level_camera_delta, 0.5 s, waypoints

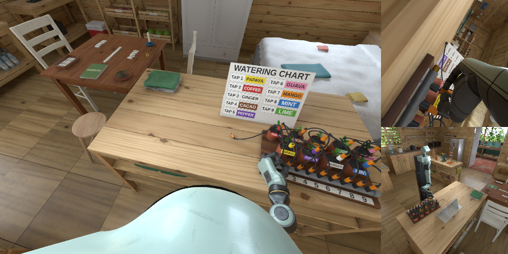R 394 621 301, 77 17 61, -62 1 78, 0, tips 21 41 129, 25 67 131, 8 54 76, -14 52 68. Base. Camera 1522, 0 79 61, 100 0 0

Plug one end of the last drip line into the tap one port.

R500508499499500502499t504521489i504481488m500500501r500500500 B500500500
